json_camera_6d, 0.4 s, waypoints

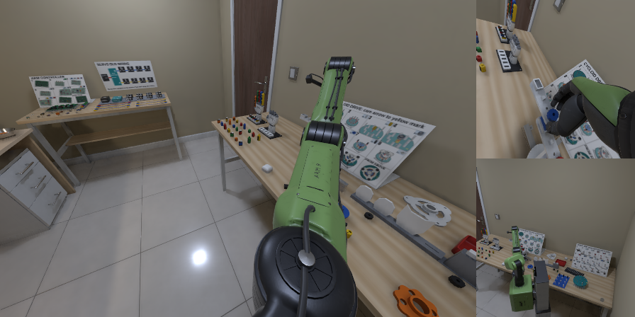R 356 -176 704, -3 86 51, 48 -43 76, 33, tips 15 23 124, 24 71 126, 7 70 125, -10 40 66. Base. Head -60 35. Camera 502, 0 -82 -57
{"arm": {"position": [0.356, -0.176, 0.704], "rotation": [-0.876, -0.271, 0.400, 0.482, -0.430, 0.764], "gripper": 0.033, "thumb": [0.015, 0.023, 0.124], "index": [0.024, 0.071, 0.126], "middle": [0.007, 0.070, 0.125], "ring": [-0.010, 0.040, 0.066]}, "base": [0.000, 0.000, 0.000], "head": [-1.047, 0.612]}

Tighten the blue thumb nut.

{"arm": {"position": [0.357, -0.175, 0.703], "rotation": [-0.980, 0.144, -0.140, -0.198, -0.590, 0.783], "gripper": 0.033, "thumb": [0.015, 0.023, 0.124], "index": [0.024, 0.071, 0.126], "middle": [0.007, 0.071, 0.125], "ring": [-0.010, 0.041, 0.065]}, "base": [0.000, 0.000, 0.000], "head": [-1.047, 0.613]}
